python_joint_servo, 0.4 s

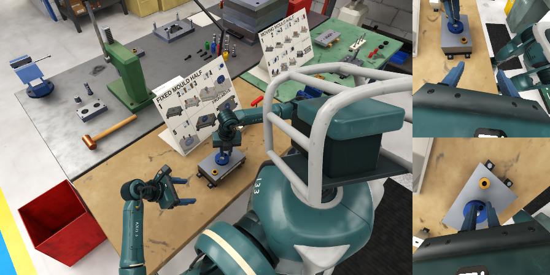R joints 56 38 -68 111 -115 99 106, 407 -141 83, 1 -1 -100, -64 -77 0, 22. L joints 27 41 -30 111 -82 88 -62, 357 105 140, -25 -73 -64, -94 33 0, 73. Torso joints 465. Base. Camera -10 322 948, 48 -41 -77, -68 -73 -3
right.servo_j([0.982, 0.657, -1.188, 1.936, -2.015, 1.731, 1.843])
right.gripper.move(0.022)
left.servo_j([0.477, 0.711, -0.530, 1.936, -1.437, 1.540, -1.089])
left.gripper.move(0.073)
torso.move(0.465)
base.move(0.000, 0.000, 0.000)

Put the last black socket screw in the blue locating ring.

right.servo_j([1.056, 0.681, -1.273, 1.934, -1.963, 1.669, 1.081])
